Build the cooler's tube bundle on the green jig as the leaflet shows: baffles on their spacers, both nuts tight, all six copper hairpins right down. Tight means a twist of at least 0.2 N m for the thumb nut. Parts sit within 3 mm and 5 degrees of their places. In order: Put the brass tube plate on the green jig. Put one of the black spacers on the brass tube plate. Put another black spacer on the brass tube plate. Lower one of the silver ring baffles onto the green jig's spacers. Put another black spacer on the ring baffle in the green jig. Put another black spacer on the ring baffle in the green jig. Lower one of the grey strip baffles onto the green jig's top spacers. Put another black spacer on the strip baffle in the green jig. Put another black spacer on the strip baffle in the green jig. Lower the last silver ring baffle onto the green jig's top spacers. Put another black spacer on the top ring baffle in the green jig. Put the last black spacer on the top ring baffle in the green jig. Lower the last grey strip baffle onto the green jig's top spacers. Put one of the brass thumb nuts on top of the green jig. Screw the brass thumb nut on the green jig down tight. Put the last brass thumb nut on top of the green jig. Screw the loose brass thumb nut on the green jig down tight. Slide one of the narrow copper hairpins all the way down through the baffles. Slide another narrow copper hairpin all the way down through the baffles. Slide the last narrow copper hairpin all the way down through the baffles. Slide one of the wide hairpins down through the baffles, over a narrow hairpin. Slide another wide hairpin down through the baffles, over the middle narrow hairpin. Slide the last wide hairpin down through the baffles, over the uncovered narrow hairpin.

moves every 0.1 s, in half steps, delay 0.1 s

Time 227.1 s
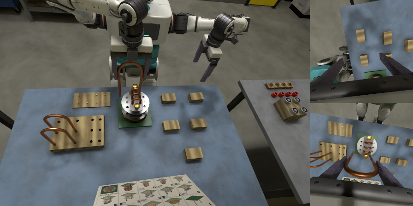C557 R497631362499600500599501514101e435581400 L579654403500600500514500401127e627613453

R534506506e524502498
hold
hold
hold
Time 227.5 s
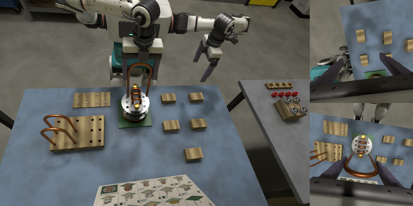C557 R501632363500600500599500514101e438582400 L579654403500600500514500401127e628613453

hold
hold
R500528500
R500558500
R498580498e481522483
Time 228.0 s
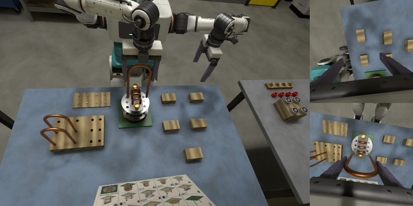C557 R501638363500600500599500514101e436583398 L579654403500600500514500401127e628613453

R498586498e483522483
R500574500e487520485
R500554502e493516487
R500540500e495514490
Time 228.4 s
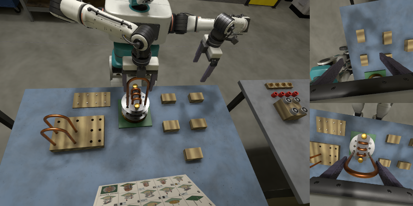C557 R501654362500600500599500514101e433588395 L579654403500600500514500401127e628613453

R500536500e497512492
R500550500e497516490
R500570500e497522486
R500580500e499526482
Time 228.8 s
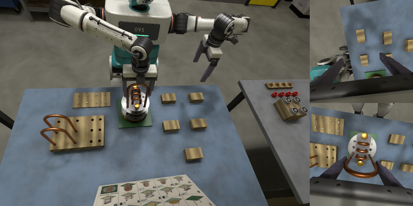C557 R501666362500600500599500514101e432592392 L579654403500600500514500401127e628613453

R500578500e499528482
R500564500e501524486
R500546500e503518490
R500534500e502514494
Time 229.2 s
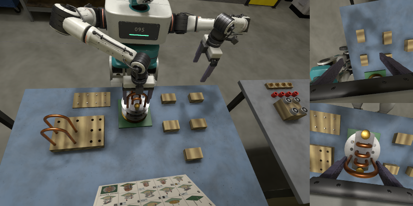C557 R501681362500600500599500514101e433597389 L579654403500600500514500401127e628613453

R500528500500500500511e502512494
R500516500
R500506500
hold
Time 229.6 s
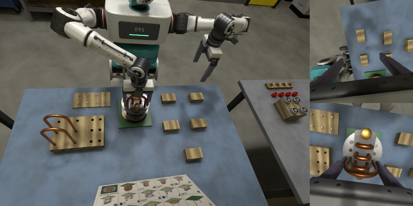C557 R501684362500600500599500514101e433598388 L579654403500600500514500401127e628613453

R500502500
hold
hold
hold
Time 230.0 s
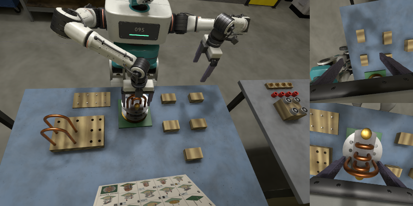C557 R501685362500600500599500514112e433599388 L579654403500600500514500401127e628613453

hold
R500472500
R500442500
R500422500
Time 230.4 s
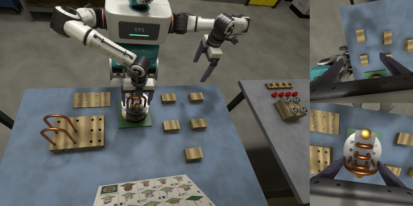C557 R501678362500600500599500514112e432596390 L579654403500600500514500401127e628613453

R496416500e499466520
R484416495e490466521
R467424488e479474518
R434442473e453486513
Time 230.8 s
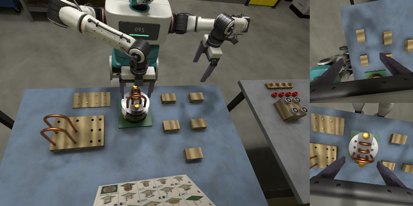C557 R497661361500600500599500514112e430590394 L579654403500600500514500401127e628613453

R404462463e431498511
R389482458e425506513
R387492458e427512513
R387498456e431516513
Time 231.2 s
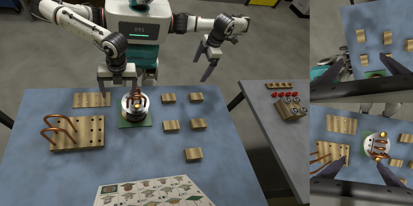C557 R474655352500600500599500514112e414591397 L579654403500600500514500401127e628613453

R385504455e437518511
R385506455e443520512
R387508458e449522512
R387512456e455524511
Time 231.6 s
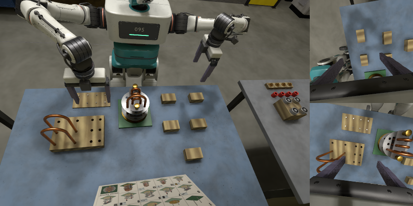C557 R449656343500600500599500514112e400595399 L579654403500600500514500401127e628613453

R387514456e461524509
R389516458e467524508
R395516460e478520504
R414514468
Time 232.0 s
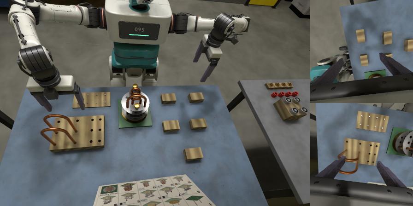C557 R425659334500600500599500514112e393601401 L579654403500600500514500401127e628613453

R440510476
R469504488
R490500495
hold
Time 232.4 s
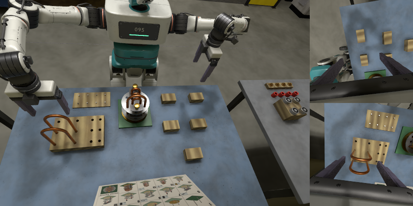C557 R417661331500600500599500514112e392603401 L579654403500600500514500401127e628613453

R502500500500500500500
R502504500
R500526500
R500548500
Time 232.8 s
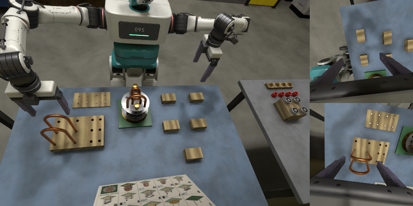C557 R417663331500600500599500514112e391603401 L579654403500600500514500401127e628613453

R500562500
R500564498e492518497
R500566498
R500564500
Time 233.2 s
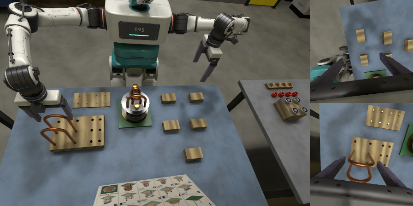C557 R417677330500600500599500514112e389608400 L579654403500600500514500401127e627613453

R500556500
R500542500
R500522500
hold
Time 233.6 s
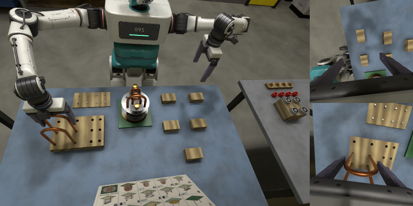C557 R417686330500600500599500514112e388612399 L579654403500600500514500401127e627613453

hold
R500498500500500500478
hold
hold
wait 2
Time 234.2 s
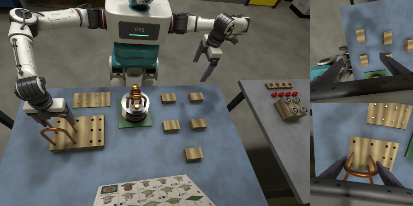C557 R417686330500600500599500514101e388612399 L579654403500600500514500401127e627613453

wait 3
R500492500
R500482500
R502472500
R502466500
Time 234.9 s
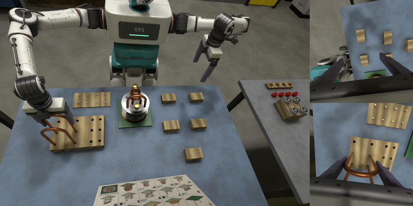C557 R417684330500600500599500514101e388611400 L579654403500600500514500401127e627613453

R500458500e506480502
R500452500e508476505
R500444500
R504436502
